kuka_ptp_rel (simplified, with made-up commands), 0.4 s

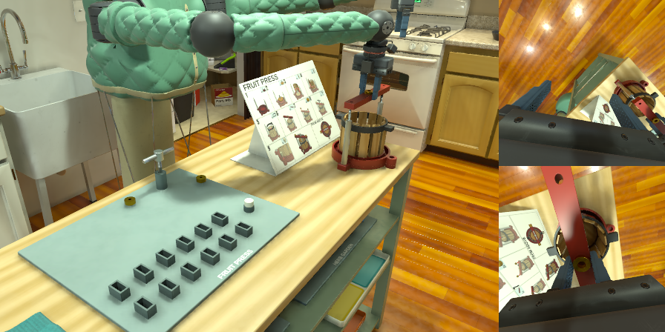R joints 93 10 -92 75 -87 90 -25, 873 135 220, 0 0 -100, 100 -1 0, 32. L joints 97 61 -81 91 93 -105 61, 810 492 362, 0 0 -100, 51 -86 0, 110. Torso joints 698. Base. Camera 1396 -1097 615, -57 69 -45, 77 63 0

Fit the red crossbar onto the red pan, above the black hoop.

R: PTP_REL {A1 -0.02, A2 0.41, A3 -0.02, A4 0.40, A5 -0.04, A6 -0.02, A7 -0.02}
R: GRIP(0.4)
